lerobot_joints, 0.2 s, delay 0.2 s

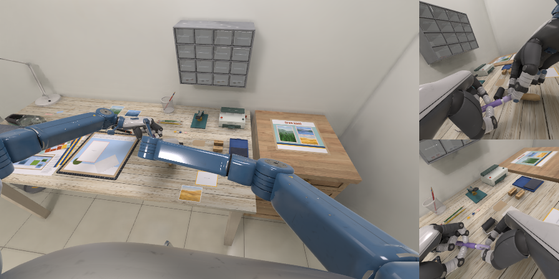R joints 56 -9 -84 78 16 -86 160, 710 347 828, 38 62 -68, 55 -75 -37, 2, tips 21 49 176, 22 84 178, 9 61 105, -14 57 93, -30 56 84. L joints 64 58 -87 66 -29 51 106, 776 397 810, -4 -44 -90, -62 72 -32, 0, tips 25 -52 154, 26 -80 156, 9 -63 89, -14 -61 79, -32 -59 72. Torso joints 380. Camera 140 16 1496, 70 9 -71, 13 -99 0
{"right_j1.pos": 56.3, "right_j2.pos": -8.9, "right_j3.pos": -83.7, "right_j4.pos": 78.0, "right_j5.pos": 15.7, "right_j6.pos": -86.0, "right_j7.pos": 159.9, "right_grip.pos": 2, "right_thumb_x.pos": 21.4, "right_thumb_y.pos": 49.2, "right_thumb_z.pos": 176.4, "right_index_x.pos": 22.3, "right_index_y.pos": 83.9, "right_index_z.pos": 177.9, "right_middle_x.pos": 9.2, "right_middle_y.pos": 61.4, "right_middle_z.pos": 105.1, "right_ring_x.pos": -13.8, "right_ring_y.pos": 57.1, "right_ring_z.pos": 93.3, "right_little_x.pos": -30.2, "right_little_y.pos": 55.8, "right_little_z.pos": 84.4, "left_j1.pos": 64.2, "left_j2.pos": 57.8, "left_j3.pos": -86.7, "left_j4.pos": 66.4, "left_j5.pos": -28.6, "left_j6.pos": 51.2, "left_j7.pos": 105.6, "left_grip.pos": 0, "left_thumb_x.pos": 25.1, "left_thumb_y.pos": -51.6, "left_thumb_z.pos": 154.4, "left_index_x.pos": 25.9, "left_index_y.pos": -80.1, "left_index_z.pos": 156.0, "left_middle_x.pos": 9.3, "left_middle_y.pos": -63.4, "left_middle_z.pos": 89.3, "left_ring_x.pos": -14.0, "left_ring_y.pos": -61.4, "left_ring_z.pos": 79.2, "left_little_x.pos": -31.5, "left_little_y.pos": -59.2, "left_little_z.pos": 72.0, "t1.pos": 380.1}

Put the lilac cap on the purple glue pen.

{"right_j1.pos": 56.4, "right_j2.pos": -9.2, "right_j3.pos": -83.5, "right_j4.pos": 77.5, "right_j5.pos": 15.8, "right_j6.pos": -85.8, "right_j7.pos": 159.8, "right_grip.pos": 0, "right_thumb_x.pos": 22.5, "right_thumb_y.pos": 57.2, "right_thumb_z.pos": 174.4, "right_index_x.pos": 23.6, "right_index_y.pos": 76.4, "right_index_z.pos": 175.8, "right_middle_x.pos": 9.3, "right_middle_y.pos": 61.6, "right_middle_z.pos": 96.1, "right_ring_x.pos": -13.7, "right_ring_y.pos": 57.0, "right_ring_z.pos": 86.1, "right_little_x.pos": -28.8, "right_little_y.pos": 56.9, "right_little_z.pos": 77.2, "left_j1.pos": 64.2, "left_j2.pos": 57.8, "left_j3.pos": -86.7, "left_j4.pos": 66.3, "left_j5.pos": -28.6, "left_j6.pos": 51.2, "left_j7.pos": 105.6, "left_grip.pos": 0, "left_thumb_x.pos": 26.4, "left_thumb_y.pos": -61.7, "left_thumb_z.pos": 149.9, "left_index_x.pos": 27.8, "left_index_y.pos": -70.0, "left_index_z.pos": 150.9, "left_middle_x.pos": 9.3, "left_middle_y.pos": -62.9, "left_middle_z.pos": 89.6, "left_ring_x.pos": -14.2, "left_ring_y.pos": -61.7, "left_ring_z.pos": 79.1, "left_little_x.pos": -30.8, "left_little_y.pos": -59.2, "left_little_z.pos": 72.4, "t1.pos": 380.1}
